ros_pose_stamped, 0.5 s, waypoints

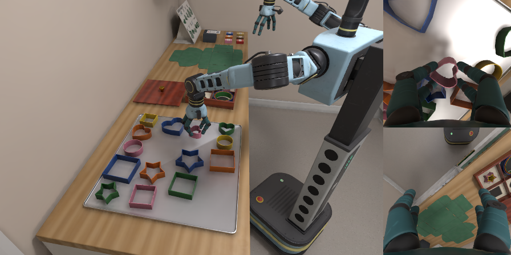R 540 -179 1161, 0 0 -100, 0 100 0, 112, tips 19 -66 131, 19 66 131, -19 66 131, -19 -66 131. L 303 528 939, 0 0 -100, -43 -90 0, 33, tips 19 24 130, 19 -25 131, -19 -24 131, -19 25 131. Base. Camera -300 1040 1589, 61 -49 -63, -63 -77 0
right_pose: {position: {x: 0.5401, y: -0.1791, z: 1.1609}, orientation: {x: 0.000, y: -1.000, z: 0.001, w: 0.001}}
right_gripper: {position: 0.1117}
right_thumb: {thumb_x: 0.0186, thumb_y: -0.0659, thumb_z: 0.1312}
right_index: {index_x: 0.0186, index_y: 0.0657, index_z: 0.1312}
right_middle: {middle_x: -0.0186, middle_y: 0.0657, middle_z: 0.1312}
right_ring: {ring_x: -0.0186, ring_y: -0.0657, ring_z: 0.1312}
left_pose: {position: {x: 0.3031, y: 0.5281, z: 0.9393}, orientation: {x: 0.975, y: -0.220, z: 0.002, w: 0.001}}
left_gripper: {position: 0.0328}
left_thumb: {thumb_x: 0.0189, thumb_y: 0.0244, thumb_z: 0.1303}
left_index: {index_x: 0.0186, index_y: -0.0246, index_z: 0.1305}
left_middle: {middle_x: -0.0186, middle_y: -0.0244, middle_z: 0.1306}
left_ring: {ring_x: -0.0186, ring_y: 0.0251, ring_z: 0.1305}
base: {forward: 0.0000, left: 0.0000, turn_left: 0.000}

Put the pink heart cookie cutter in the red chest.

right_pose: {position: {x: 0.5401, y: -0.1790, z: 1.1609}, orientation: {x: 0.000, y: -1.000, z: 0.000, w: 0.001}}
left_pose: {position: {x: 0.3404, y: 0.4917, z: 0.9407}, orientation: {x: 0.999, y: -0.048, z: 0.000, w: 0.002}}
left_gripper: {position: 0.0176}
left_thumb: {thumb_x: 0.0189, thumb_y: 0.0193, thumb_z: 0.1296}
left_index: {index_x: 0.0186, index_y: -0.0165, index_z: 0.1285}
left_middle: {middle_x: -0.0186, middle_y: -0.0163, middle_z: 0.1285}
left_ring: {ring_x: -0.0186, ring_y: 0.0160, ring_z: 0.1285}
base: {forward: 0.0001, left: -0.0002, turn_left: 0.000}
